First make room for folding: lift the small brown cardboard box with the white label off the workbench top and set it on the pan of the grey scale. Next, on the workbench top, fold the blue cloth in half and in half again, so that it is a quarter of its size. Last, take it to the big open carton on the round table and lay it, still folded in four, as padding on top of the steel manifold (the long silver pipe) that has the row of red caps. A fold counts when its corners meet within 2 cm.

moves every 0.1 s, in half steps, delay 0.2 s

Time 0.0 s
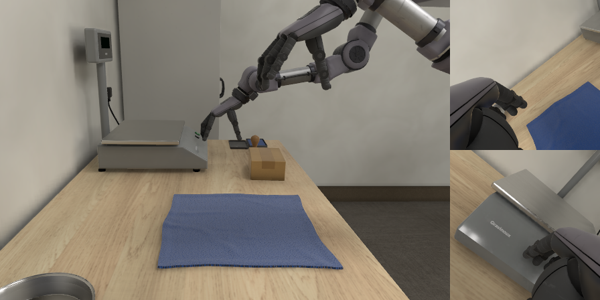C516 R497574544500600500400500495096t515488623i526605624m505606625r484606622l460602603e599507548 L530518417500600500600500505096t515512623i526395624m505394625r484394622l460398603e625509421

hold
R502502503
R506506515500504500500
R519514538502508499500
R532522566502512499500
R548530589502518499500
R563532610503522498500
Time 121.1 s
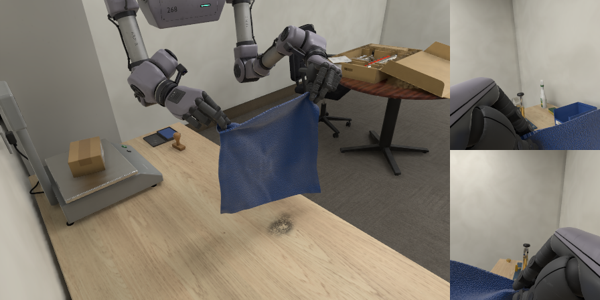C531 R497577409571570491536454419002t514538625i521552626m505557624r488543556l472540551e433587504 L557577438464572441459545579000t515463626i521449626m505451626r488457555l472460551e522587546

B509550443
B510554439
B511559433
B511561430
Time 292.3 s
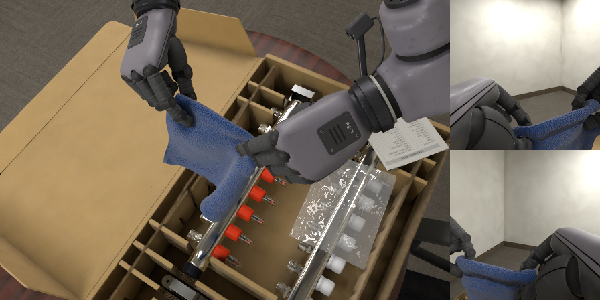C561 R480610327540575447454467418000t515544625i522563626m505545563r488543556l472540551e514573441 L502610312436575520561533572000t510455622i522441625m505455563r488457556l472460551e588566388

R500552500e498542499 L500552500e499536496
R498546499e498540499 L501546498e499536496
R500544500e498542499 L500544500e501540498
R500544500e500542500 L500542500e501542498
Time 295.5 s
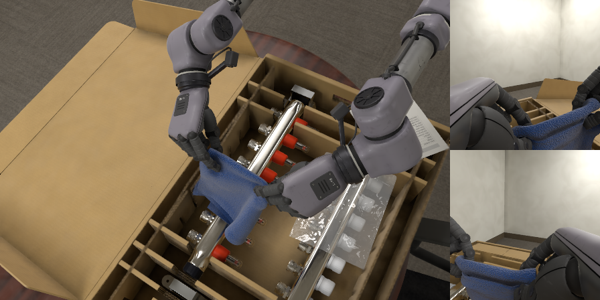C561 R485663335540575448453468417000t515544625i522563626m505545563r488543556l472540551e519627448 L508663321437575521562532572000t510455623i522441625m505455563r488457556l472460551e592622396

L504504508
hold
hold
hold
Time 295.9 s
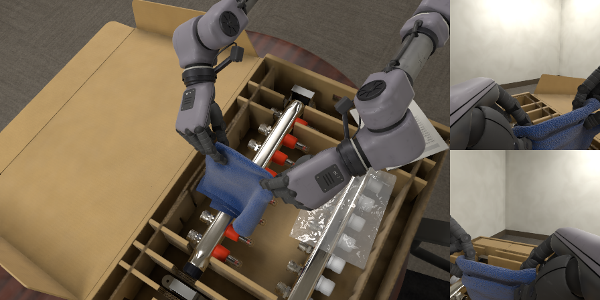C561 R487664339541576450454470417000t515544625i522563626m505545563r488543556l472540551e522630451 L509664324438575522562529573000t510456623i522441625m505455563r488457556l472460551e594627400

hold
hold
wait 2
R504504493500496500500 L509502499500492500500
R511506485500490500500 L518504497500486500500
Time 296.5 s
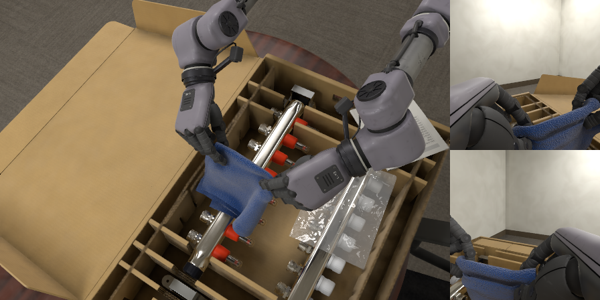C561 R487664339542576450454470417000t515544625i522563626m505545563r488543556l472540551e522630451 L509664324438575522562529573000t510455622i522441625m505455563r488457556l472460551e594627400

R514504482500484500500 L521506499500484500500
R514502482500482500500 L520504496500484500500
R511500480500482500500 L520502496500482500500
R510500482500484500500 L520500496499482502500
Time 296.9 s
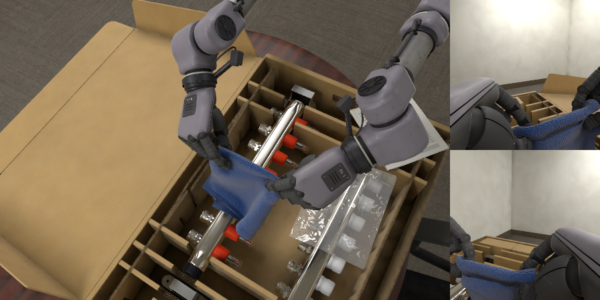C561 R490665336545576452459470414000t515543625i522563626m505545563r488543556l472540551e520627448 L512665323437575518556529577000t510455622i522441625m505455563r488457556l472460551e596630404

R508500490 L515500501
L506500500500496500500
R503500499
hold
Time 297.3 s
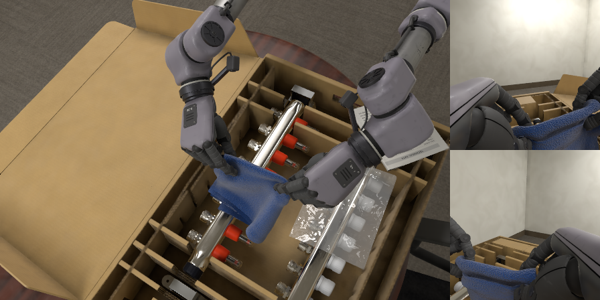C561 R492665333549576457468470410000t515544625i522562626m505545563r488543556l472540551e515622444 L516665322435575511548530583000t510455622i522441625m505455563r488457556l472460551e597634409

L498498499
hold
hold
L498498499
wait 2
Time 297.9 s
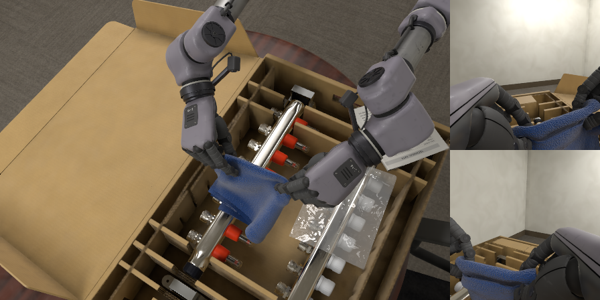C561 R492665333549576457468470410000t515544625i522562626m505545563r488543556l472540551e516622444 L516665322435575511548530583000t510455622i522441625m505455563r488457556l472460551e597634409

hold
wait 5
R491468497500504500500 L488470492500506500500
R478440495499510497500 L472440482498512499500
R466436495496514494500 L455416477494518494500
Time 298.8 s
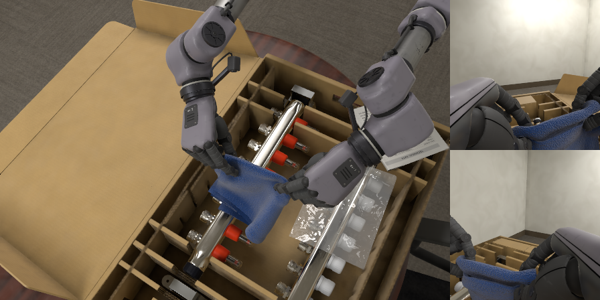C561 R492665333549576457468470410000t515544625i522562626m505545563r488543556l472540551e516622444 L516665322435575511548530583000t510455622i522441625m505455563r488457556l472460551e597634409

R460456501492516491500 L446416486489518488500
R456482506487512487500 L440424503486512485500
R458500507484504484500 L438438515485504482500
R462518506485500482500 L440452522485500480500
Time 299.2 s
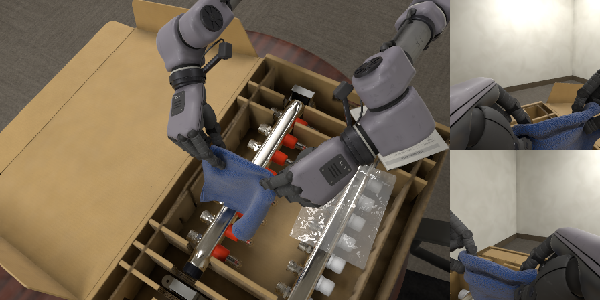C561 R486654332548573451459469414000t515544625i522562626m505545563r488543556l472540551e516623445 L508651319439578514557531576000t510456623i522441625m505455563r488457556l472460551e591625401

R473524506489500484500 L446466522487500481500
R488520504493502489500 L468482515492500487500
hold
hold
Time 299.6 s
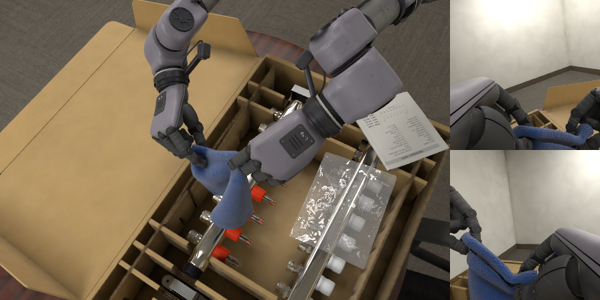C561 R479656333555562443454466418000t515544624i522563626m505545563r488543556l472540551e507621447 L496641323450586507563530572000t510456623i522441625m505455563r488457556l472460551e579618404

hold
L500498500
hold
hold
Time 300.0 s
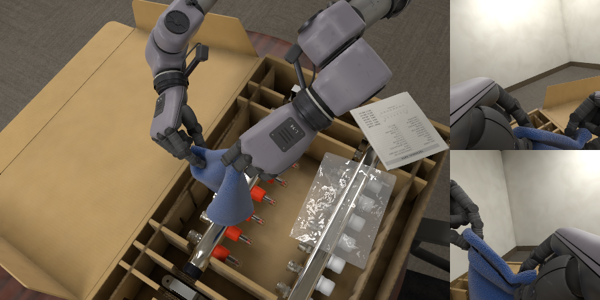C561 R479657334555560442452466419000t515544624i522563626m505545563r488543556l472540551e507621447 L495640323453588506564530571000t510456623i522441625m505455563r488457556l472460551e577617404

hold
hold
hold
hold
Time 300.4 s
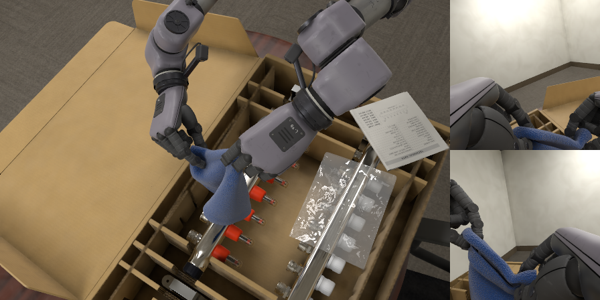C561 R479657334555560442452466419000t515544624i522563626m505545563r488543556l472540551e507621447 L495640323453588506564530571000t510456623i522441625m505455563r488457556l472460551e577617404

R500488506504500508500 L511506497506500508500
R501478511510500514500 L525516495511500518500
R510474514514500515500 L539528496515500520500
R522472511514498515500 L544536500515500520500
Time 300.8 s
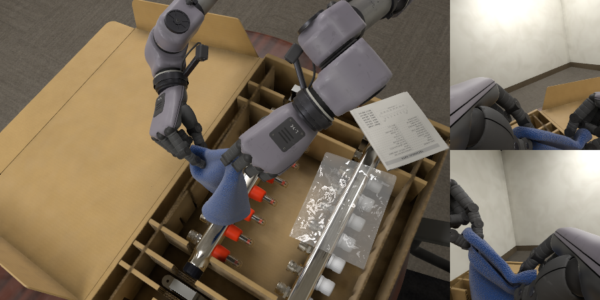C561 R478656334554561443453466419000t515544624i522563626m505545563r488543556l472540551e507622448 L495640323451587507563530572000t510456623i522441625m505455563r488457556l472460551e578617404

R529470514514498515500 L544534506515500518500
R533470515513500513500 L543528510514500515500
R524480510508500509500 L529516507510500509500
R511492504503500503500
